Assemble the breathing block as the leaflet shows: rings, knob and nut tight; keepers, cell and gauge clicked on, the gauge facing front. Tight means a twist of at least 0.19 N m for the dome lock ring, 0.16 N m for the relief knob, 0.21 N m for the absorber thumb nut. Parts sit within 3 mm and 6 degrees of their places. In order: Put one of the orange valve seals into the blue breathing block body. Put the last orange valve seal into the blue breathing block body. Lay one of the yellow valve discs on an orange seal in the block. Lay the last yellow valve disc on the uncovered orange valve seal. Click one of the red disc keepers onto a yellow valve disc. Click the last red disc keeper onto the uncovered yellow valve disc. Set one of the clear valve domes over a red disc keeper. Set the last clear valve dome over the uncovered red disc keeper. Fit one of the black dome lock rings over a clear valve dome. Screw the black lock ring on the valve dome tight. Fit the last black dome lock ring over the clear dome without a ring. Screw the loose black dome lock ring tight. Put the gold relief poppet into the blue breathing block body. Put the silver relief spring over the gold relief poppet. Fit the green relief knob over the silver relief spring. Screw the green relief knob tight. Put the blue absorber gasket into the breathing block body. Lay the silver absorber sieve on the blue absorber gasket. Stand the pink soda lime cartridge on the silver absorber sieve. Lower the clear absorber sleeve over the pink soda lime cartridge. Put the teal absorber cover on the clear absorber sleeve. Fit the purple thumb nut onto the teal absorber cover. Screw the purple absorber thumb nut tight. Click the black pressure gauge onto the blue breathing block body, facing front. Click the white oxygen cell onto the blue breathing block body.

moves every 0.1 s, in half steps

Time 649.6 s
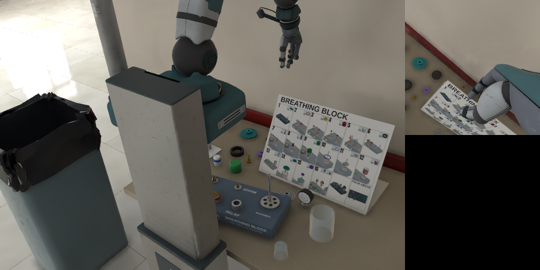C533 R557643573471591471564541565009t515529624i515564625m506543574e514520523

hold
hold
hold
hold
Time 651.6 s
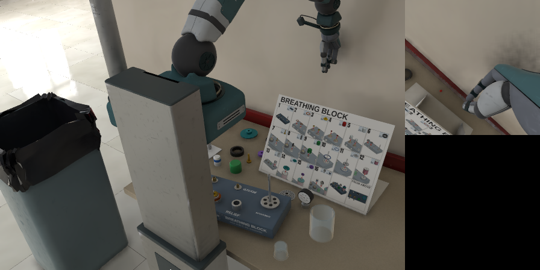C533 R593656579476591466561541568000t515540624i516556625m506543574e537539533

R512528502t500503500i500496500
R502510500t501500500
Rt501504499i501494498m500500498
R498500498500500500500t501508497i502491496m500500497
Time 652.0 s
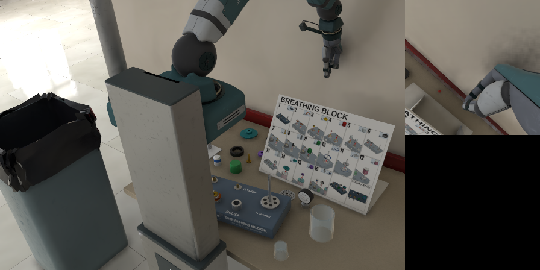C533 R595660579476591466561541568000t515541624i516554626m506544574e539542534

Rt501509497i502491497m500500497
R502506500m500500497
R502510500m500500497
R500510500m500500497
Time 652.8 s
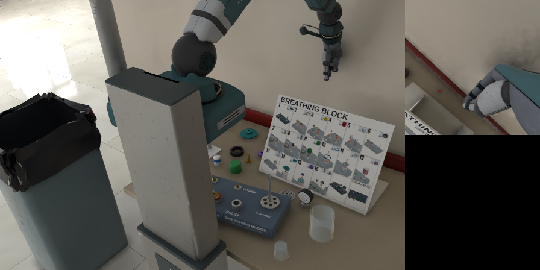C533 R595663579476591466561541568000t515542624i517552625m506544566e540544535

R500512500m500500497
R500510500m500501498
R500510500m500501498
R500512500
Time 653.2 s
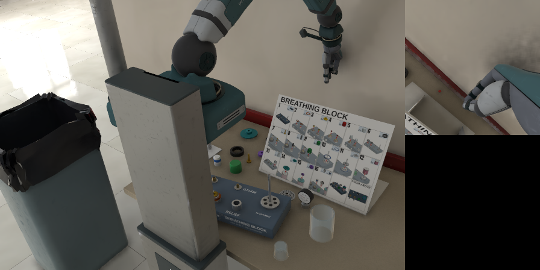C533 R595666579476591466561541568000t515542624i517552625m506545563e541545536

R500512500
R500512500
R500512500
R500512500
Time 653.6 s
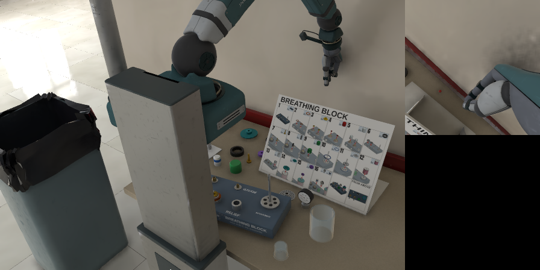C533 R595668579476591466561541568000t515542624i517552625m506545563e542547537

R500510500
R500510500
R500512500
R500512500
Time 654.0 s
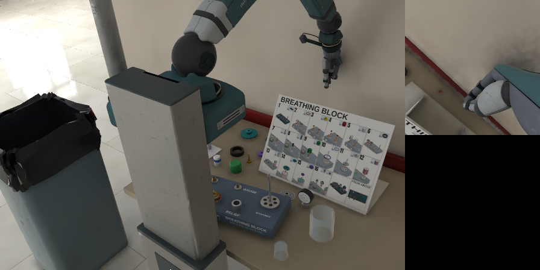C533 R595671579476591466561541568000t515542624i517552625m506545563e543548537

R500512500
R500512500
R500512500
R502510500
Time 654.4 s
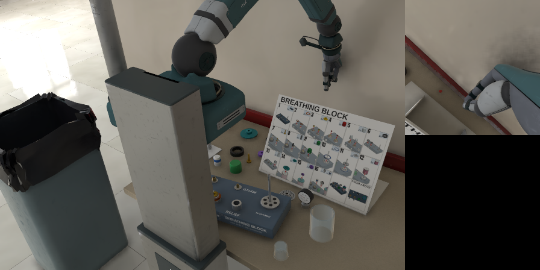C533 R595673579476591466561541568000t515542624i517552625m506545563e544550538

R502512500
R500512500
R500512500
R500510500
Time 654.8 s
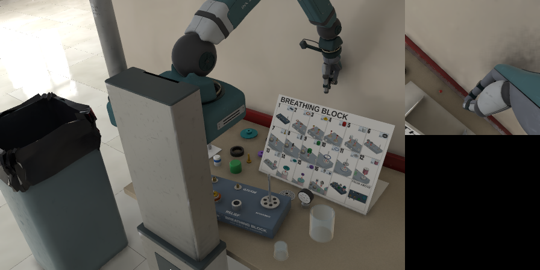C533 R595676579476591466561541568000t515542624i517552625m506545563e545552539

R500510500
R500512500
R500512500
R500512500
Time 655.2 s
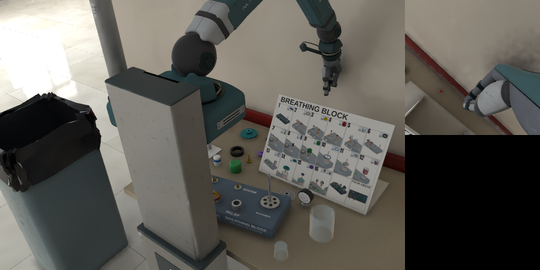C533 R595678579476591466561541568000t515542624i517552625m506545563e545553539

R500512500
R500512500
R500512500
R500512500
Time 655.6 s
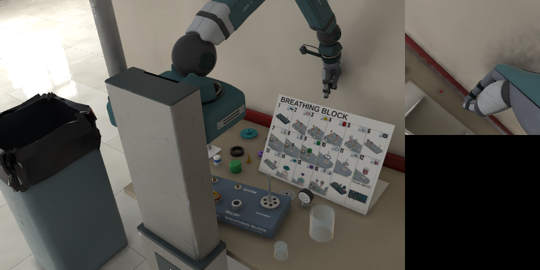C533 R595681580476591466561541568000t515542624i517552625m506545563e546555540

R500512500
R498510500
R500510500
R500512500
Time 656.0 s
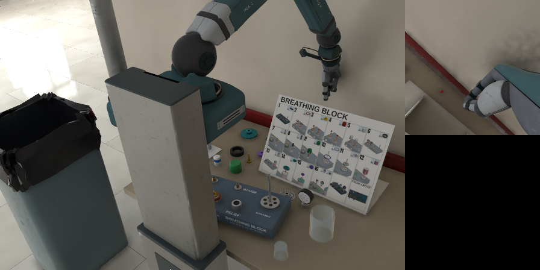C533 R595683580476591466561541568000t515542624i517552625m506545563e547557540

R500512500
R500512500
R500512500
R500510500
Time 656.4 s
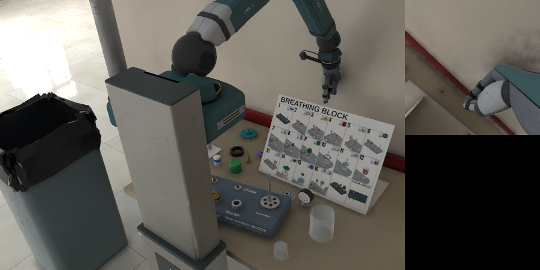C533 R595686580476591466561541568000t515542624i517552625m506545563e548558541

R500510500
R500512500
R500512498
R500512498
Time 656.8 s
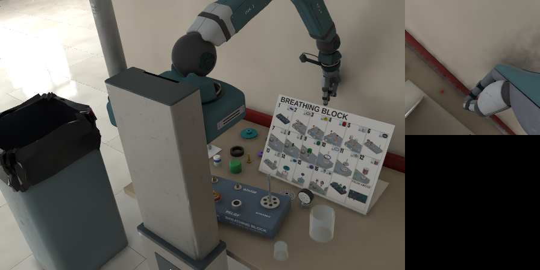C533 R595688579476591466561541568000t515542624i517552625m506545563e548560541

R500512500
R500512500
R500510500
R500510500
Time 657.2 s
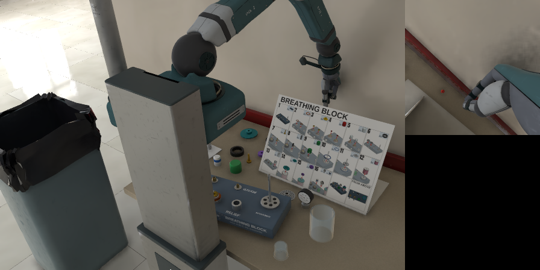C533 R595691579476591466561541568000t515542624i517552625m506545563e549562542

R500512500
R500512500
R500512502
R500512502
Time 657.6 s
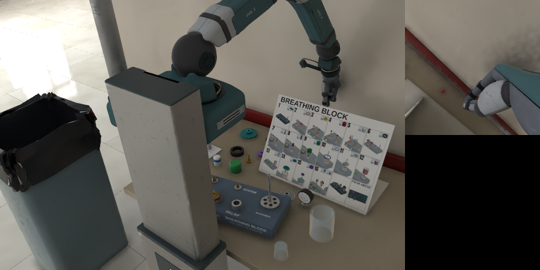C533 R595693580476591466561541568000t515542624i517552625m506545563e550564542

R500512500
R500512498
R500512498
R500510500
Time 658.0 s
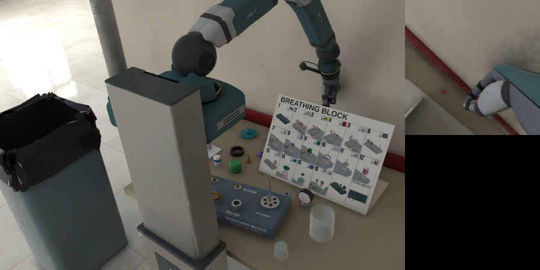C533 R595696579476591466561541568000t515542624i517552625m506545563e550566543

R500510500
R500512500
R502512500
R502512500
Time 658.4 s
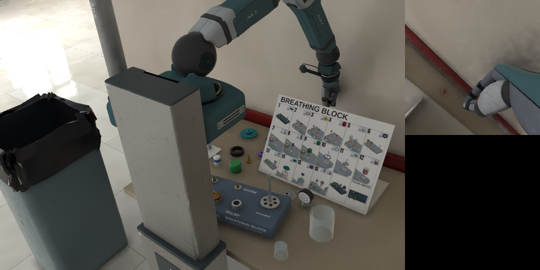C533 R595698579476591466561541568000t515542624i517552625m506545563e551568543

R500510500
R500510500
R500512500
R500512500
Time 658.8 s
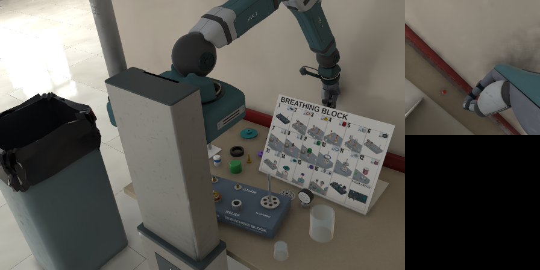C533 R596701580476591466561541568000t515542624i517552625m506545563e551570544

R500512500
R500510500
R500510500
R500510500
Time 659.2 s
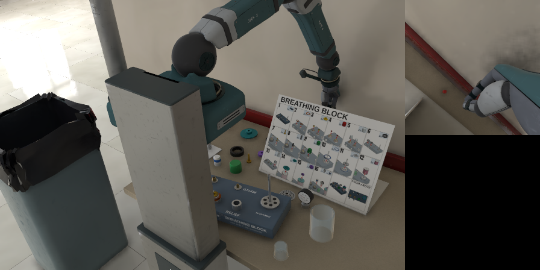C533 R596703580476591466561541568000t515542624i517552625m506545563e552572544

R500512500
R500512500
R500512500
R500512500
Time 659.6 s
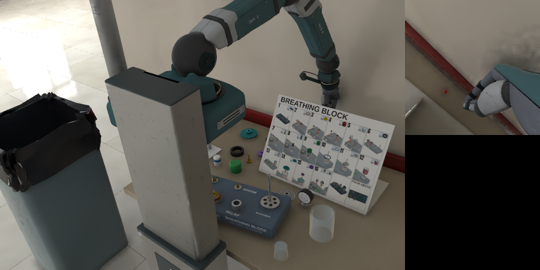C533 R596706580476591466561541568000t515542624i517552625m506545563e552574544

R500512500
R500510500
R500510500
R500512500
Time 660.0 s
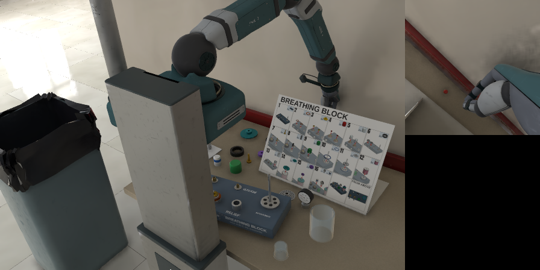C533 R596708580476591466561541568000t515542624i517552625m506545563e553576545

R500512500
R500512500
R500512500
R500512500
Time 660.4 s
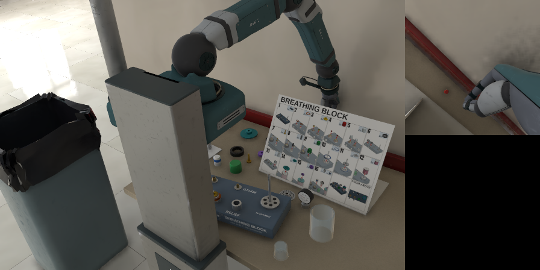C533 R596711580476591466561541568000t515542624i517552625m506545563e553578545

R500510500
R500510500
R500512500
R500512500
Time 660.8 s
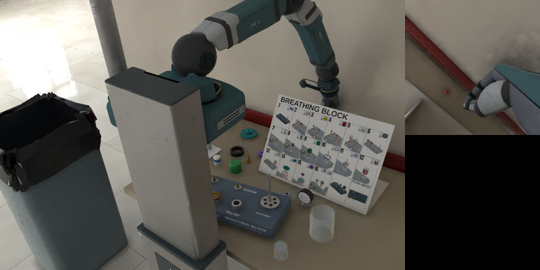C533 R596713580476591466561541568000t515542624i517552625m506545563e554581545

R500512500
R500512500
R500512500
R500512500
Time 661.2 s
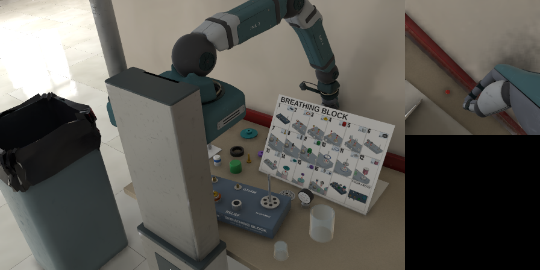C533 R596716580476591466561541568000t515542624i517552625m506545563e554583546

R500512500
R500510500
R500510500
R500512500
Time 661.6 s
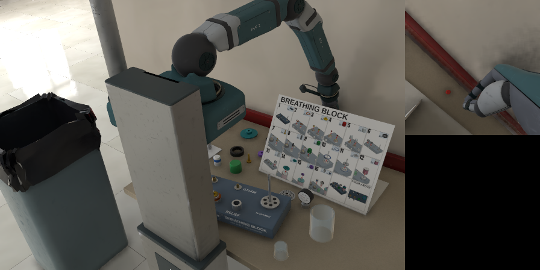C533 R596718580476591466561541568000t515542624i517552625m506545563e554585546

R500512500
R500512500
R500512500
R500512500
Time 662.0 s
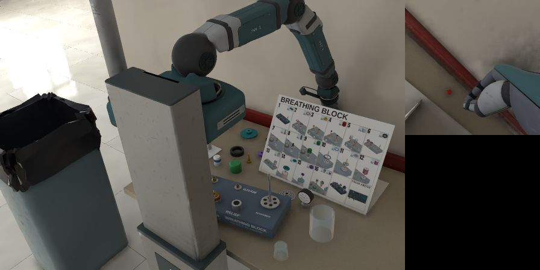C533 R596721580476591466561541568000t515542624i517552625m506545563e554588546

R500512500
R500512500
R500510500
R500510500
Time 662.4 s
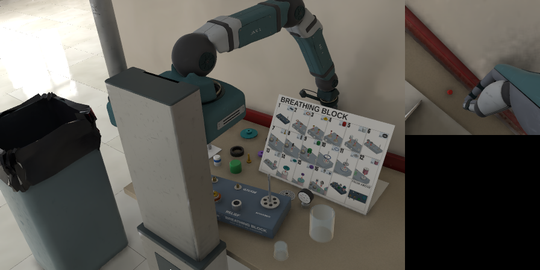C533 R596724580476591466561541568000t515542624i517552625m506545563e554590546

R500510500
R500508500
hold
hold
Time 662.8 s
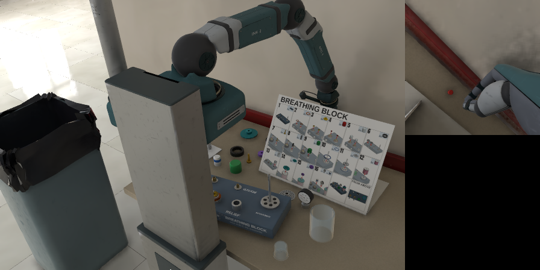C533 R596725580476591466561541568000t515542624i517552625m506545563e555592546

hold
R500502500
R502506502
R502510502
R500510502
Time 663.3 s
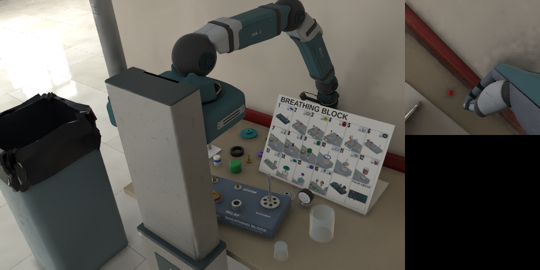C533 R596727580476591466561541568000t515542624i517552625m506545563e555593546

R499510504
R499512504
R500512502
R502510500
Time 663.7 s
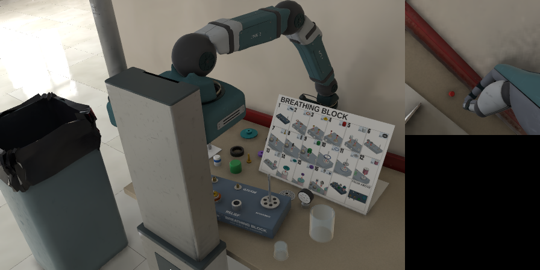C533 R596729581476591466561541568000t515542624i517552625m506545563e554596547

R500510500
R500512500
R500514500
R502512500
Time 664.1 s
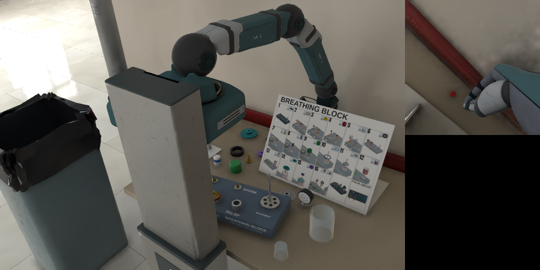C533 R596732581476591466561541568000t515542624i517552625m506545563e554598547

R500510500
R500498500
hold
hold
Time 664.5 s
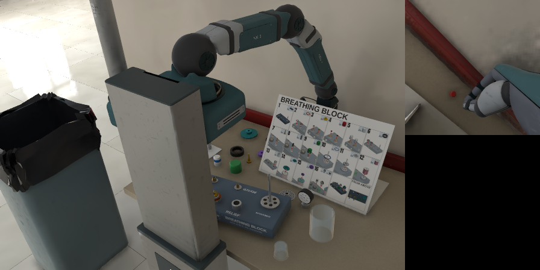C533 R596732581476591467561541568000t515542624i517552625m506545563e554598547

hold
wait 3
R498500500502500498500
R496500497503500496500
R496504497503500496500
